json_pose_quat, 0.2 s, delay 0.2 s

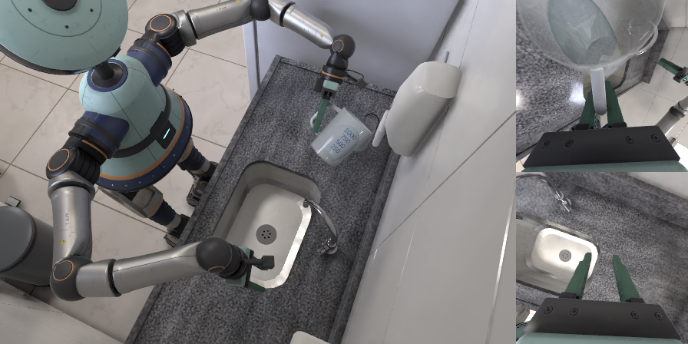R 568 -273 340, 36 10 -93, 26 -97 -1, 40. L 542 179 329, 0 -74 -68, 20 -66 72, 12. Camera 657 -397 1282, -20 36 -91, 92 40 -4
{"right": {"position": [0.568, -0.273, 0.340], "rotation": [0.027, -0.974, -0.127, -0.186], "gripper": 0.040}, "left": {"position": [0.542, 0.179, 0.329], "rotation": [0.400, 0.911, 0.091, -0.038], "gripper": 0.012}}

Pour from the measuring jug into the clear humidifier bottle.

{"right": {"position": [0.567, -0.273, 0.340]}, "left": {"position": [0.548, 0.188, 0.338], "rotation": [0.452, 0.884, 0.104, -0.068], "gripper": 0.000}}
